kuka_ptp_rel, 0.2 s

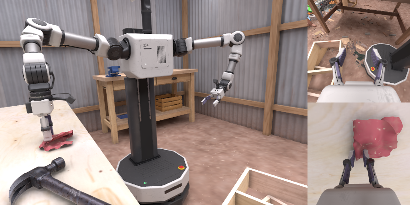R joints 145 74 91 106 55 -77, 417 -633 800, 0 0 -100, 98 -21 0, 23. L joints 105 51 119 58 -44 -11, 339 252 757, 15 -89 -43, -99 -17 0, 70. Torso joints 607. Camera 1146 -615 1035, -84 49 -22, 51 86 -6

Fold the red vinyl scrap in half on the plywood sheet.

R: PTP_REL {A1 0.77, A2 0.74, A3 0.34, A4 -0.99, A5 0.71, A6 0.16}
R: GRIP(19.8)
